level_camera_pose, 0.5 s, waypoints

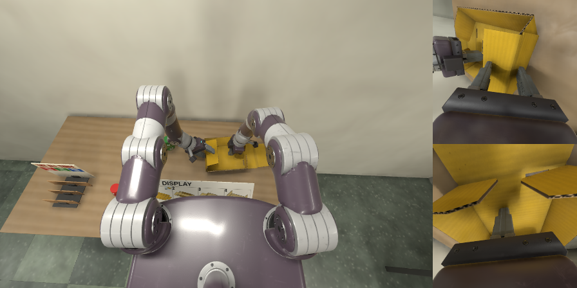R 82 900 471, -25 97 -1, 9 1 -100, 0. L -44 841 440, 60 80 5, -80 60 -7, 54. Base. Camera 918, 0 86 51, 100 0 0
R521725368475597499509501400000 L489710360560580505420560493054 B500500500

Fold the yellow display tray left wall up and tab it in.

R520728367474597497509500400000 L490712360527596502404527492054
